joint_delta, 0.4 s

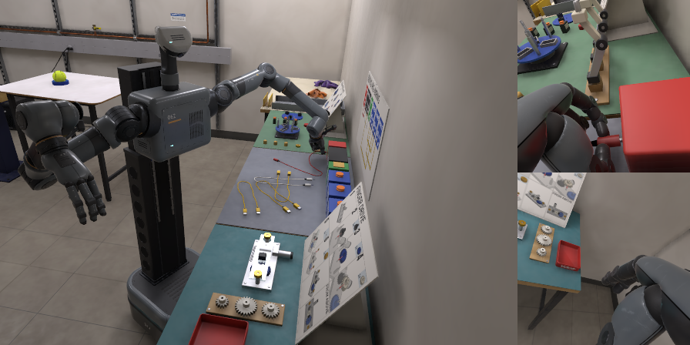R joints -19 64 60 123 83 -99 7, 370 -525 316, 0 0 -100, 100 0 0, 96, tips 17 -13 122, 29 106 123, 6 107 125, -18 107 121. L joints 40 107 -81 80 -106 61 -33, 347 720 33, 31 22 -93, 75 -65 9, 0, tips 17 -34 107, 25 -56 109, 6 -45 63, -14 -43 56. Torso joints 618. Base. Camera 1127 -828 789, -54 70 -46, 78 63 4

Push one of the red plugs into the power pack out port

R501502497500499501502500 L509472508460508531502501t504483492i499516490m500500500r500500500 B500500500
